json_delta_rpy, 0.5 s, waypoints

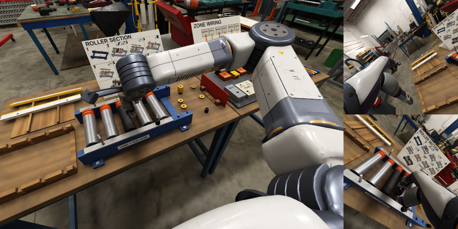R 503 -74 178, 0 0 -100, 100 6 0, 12, tips 15 32 124, 24 59 126, 6 58 125, -10 43 56, -22 42 51. L 441 395 374, 42 0 -91, -91 0 -42, 96, tips 15 12 123, 21 -106 124, 4 -106 125, -13 -107 122, -28 -104 102. Base. Camera 121 -37 545, 61 -31 -72, -45 -89 0

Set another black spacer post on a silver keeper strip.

{"right": {"position": {"x": -6.1, "y": 121.7, "z": -11.8}, "rotation": {"roll": 0.1, "pitch": -0.1, "yaw": 1.6}, "grip": 0.00, "thumb": {"thumb_x": 2.1, "thumb_y": 12.1, "thumb_z": -3.3}, "index": {"index_x": -1.8, "index_y": -9.0, "index_z": -2.9}, "middle": {"middle_x": -0.2, "middle_y": -4.0, "middle_z": -1.8}, "ring": {"ring_x": -0.1, "ring_y": 0.3, "ring_z": -0.1}, "little": {"little_x": 0.5, "little_y": -0.4, "little_z": 0.3}}, "left": {"position": {"x": 0.4, "y": 0.4, "z": -0.1}, "rotation": {"roll": -0.1, "pitch": 0.0, "yaw": 0.0}}}
